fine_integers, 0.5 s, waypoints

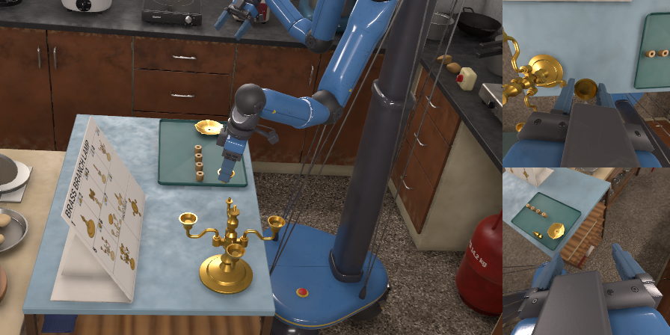R 417 -363 264, 55 50 -67, 67 -74 0, 94. L 473 466 216, 17 -4 -98, -22 -98 0, 43. Base. Camera 640 1757 1126, -15 -81 -56, -99 10 12
41708,-36268,26367,-24521,-9463,-10978,9400,47334,46570,21600,30884,-3383,2696,4279,0,0,0

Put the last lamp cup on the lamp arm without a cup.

41699,-36286,26364,-24526,-9463,-10976,9400,46347,51919,21320,30939,-3368,2657,3488,16,4,1
